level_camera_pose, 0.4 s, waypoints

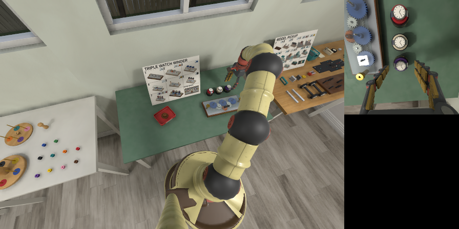R 467 798 704, 0 100 0, -24 0 97, 80. Base. Camera 887, 0 88 47, 100 0 0
R617699426500600500476500597080 B500500500

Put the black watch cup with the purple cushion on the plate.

R617713426
